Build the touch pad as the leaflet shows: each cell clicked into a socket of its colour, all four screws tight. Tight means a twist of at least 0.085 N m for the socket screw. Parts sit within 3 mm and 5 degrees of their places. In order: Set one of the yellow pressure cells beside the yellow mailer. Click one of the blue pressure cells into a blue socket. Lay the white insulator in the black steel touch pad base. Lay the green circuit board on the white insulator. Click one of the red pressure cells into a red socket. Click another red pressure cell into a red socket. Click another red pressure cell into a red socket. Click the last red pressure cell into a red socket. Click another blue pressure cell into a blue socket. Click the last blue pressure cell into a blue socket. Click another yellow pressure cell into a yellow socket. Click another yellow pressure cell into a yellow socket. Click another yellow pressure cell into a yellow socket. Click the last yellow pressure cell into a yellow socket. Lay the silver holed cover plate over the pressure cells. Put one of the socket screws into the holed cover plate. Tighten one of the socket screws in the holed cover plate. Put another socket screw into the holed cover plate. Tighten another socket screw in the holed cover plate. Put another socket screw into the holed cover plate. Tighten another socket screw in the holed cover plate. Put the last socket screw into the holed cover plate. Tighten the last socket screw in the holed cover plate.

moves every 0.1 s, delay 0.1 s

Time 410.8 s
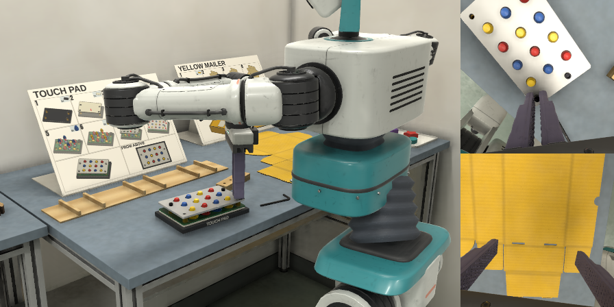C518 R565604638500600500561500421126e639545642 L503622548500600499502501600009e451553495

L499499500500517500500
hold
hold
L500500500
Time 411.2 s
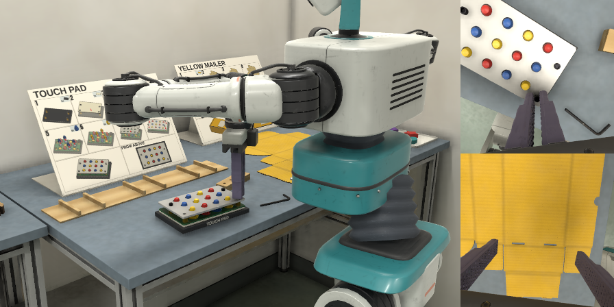C518 R565605638500600500561500421126e639545642 L503622548500600499524501597015e451553495

hold
L501500500500498500500
L501499500500488500500
L500499501500476500500
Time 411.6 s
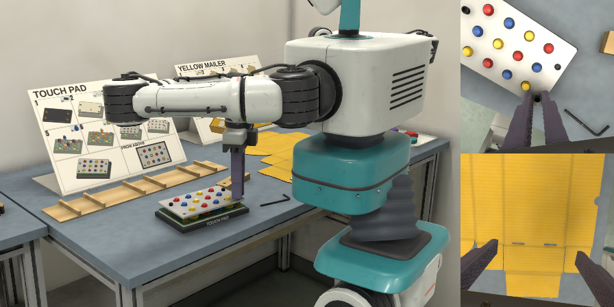C518 R565604638500600500561500421126e639545642 L503622548500600499520501598015e451553495

L500498500500464500500
L500498500500455500500
L500498499500451500500e500499500
L500498500500450500500
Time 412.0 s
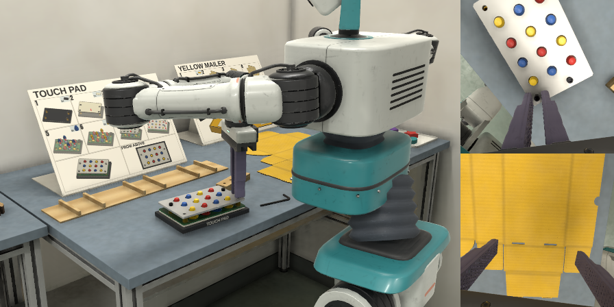C518 R565605638500600500561500421126e639545642 L503621547501600500454501589015e451553494

L500498500500450500500
L500499500500450500500
L500500500500450500500
L500501500499450500500
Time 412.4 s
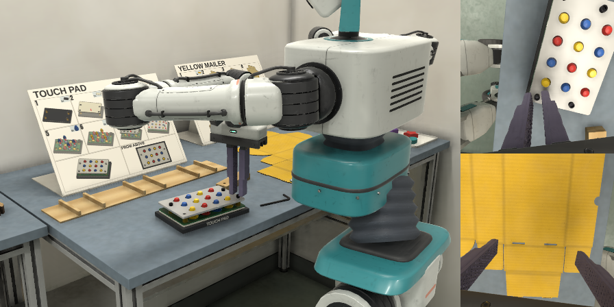C518 R565604638500600500561500421126e639546642 L504621547501600500405501532015e451555494

L500501500499450500500e499501500
L500500500500450500500
L500500500500450500500
L501500500500450500500
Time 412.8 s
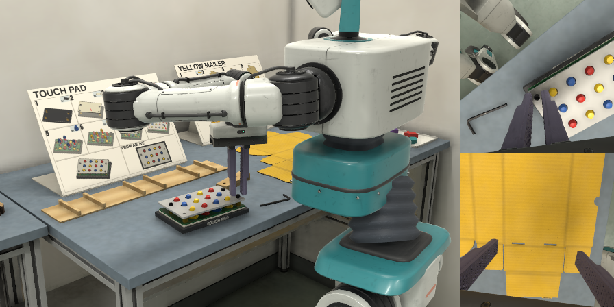C518 R565605638500600500561500421126e639546642 L505621547501600500406501467015e451555495

L500500500500450500500
L500500500500450500500
L500501500500450500500e499502498
L500502500500450500500
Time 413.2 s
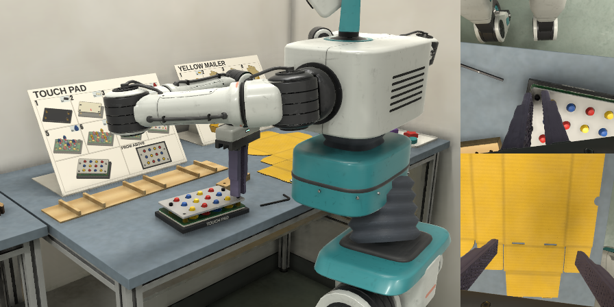C518 R565604638500600500561500421126e639546642 L505621547500600501463501407015e451557495

L500503500500450500500
L500503500501452500500
L500502500501460500500
L501501499500470500500
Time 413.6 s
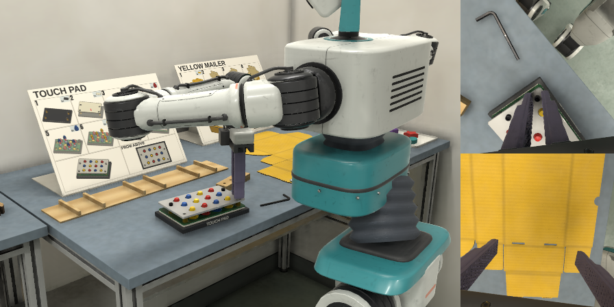C518 R565604638500600500561500421126e639546642 L505622548500600501531501405015e452560494

L500501500500483500500
hold
L500500500
hold
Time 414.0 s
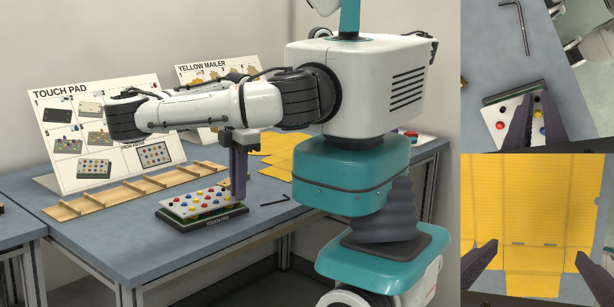C518 R565604638500600500561500421126e639546642 L505622548500600501545501411015e452561494

L500500500500501500496
hold
hold
hold
L500500500500500500497
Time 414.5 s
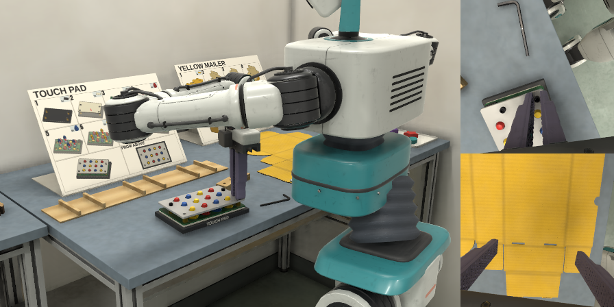C518 R565604638500600500561500421126e639546642 L505622548500600501545501411011e452561494

hold
L500500499500501500500
L500500500500511500500
L500500500499524500497e499494501
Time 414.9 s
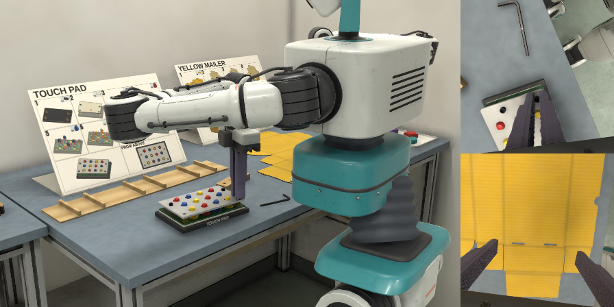C518 R565605638500600500561500421126e639546642 L505622548500600501544501410009e452561494

L500500500499536500500
L500500500500545500500
L500500500500549500500
L500500500500550500500
